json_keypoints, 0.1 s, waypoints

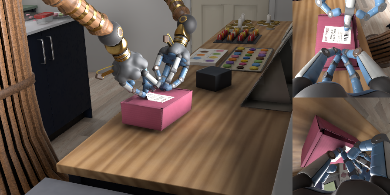R 601 -16 910, 15 49 -86, 24 82 51, 0, tips 0 -6 182, 34 0 132, 0 11 180, -34 0 133. L 642 96 902, -11 -69 -71, -78 -38 50, 8, tips 0 14 179, 14 0 179, -1 -14 179, -14 -1 179. Base. Camera 1202 -1338 1411, -38 86 -34, 92 39 -5
{"right": {"points": [583.1, -74.8, 1013.3, 598.6, -23.9, 905.3, 603.4, -7.5, 915.6], "thumb": [0.0, -5.9, 181.5], "index": [34.4, 0.3, 132.3], "middle": [0.0, 10.6, 179.8], "ring": [-33.9, 0.0, 132.5]}, "left": {"points": [655.5, 179.3, 987.7, 630.7, 90.6, 909.4, 652.9, 101.3, 895.4], "thumb": [0.0, 14.2, 179.3], "index": [13.7, 0.4, 178.7], "middle": [-0.6, -13.7, 178.5], "ring": [-13.9, -0.8, 179.0]}, "base": [0.0, 0.0, 0.000]}

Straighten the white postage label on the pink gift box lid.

{"right": {"points": [582.5, -74.5, 1015.3, 598.0, -23.6, 907.2, 602.8, -6.7, 917.8], "thumb": [0.0, 0.3, 178.7], "index": [34.5, 0.3, 132.2], "middle": [0.0, 3.9, 176.2], "ring": [-33.5, -0.4, 132.7]}, "left": {"points": [655.6, 180.8, 984.3, 628.6, 90.1, 908.5, 655.7, 103.3, 891.0], "thumb": [0.0, 14.0, 179.2], "index": [14.1, 0.2, 179.2], "middle": [-4.6, -19.6, 181.7], "ring": [-16.8, -2.0, 179.7]}, "base": [0.7, 0.1, 0.000]}
